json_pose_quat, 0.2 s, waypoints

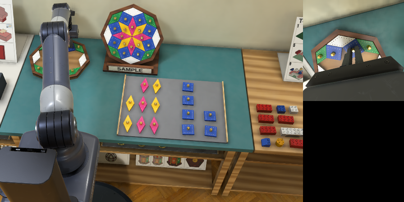R 738 132 32, 10 1 -100, 8 -100 0, 11. Base. Camera -560 -291 1296, 61 0 -79, 5 -100 4
{"arm": {"position": [0.738, 0.132, 0.032], "rotation": [0.003, -0.998, -0.038, -0.049], "gripper": 0.011}, "base": [0.000, 0.000, 0.000]}

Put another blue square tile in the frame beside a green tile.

{"arm": {"rotation": [0.002, -0.998, -0.038, -0.048], "gripper": 0.021}}
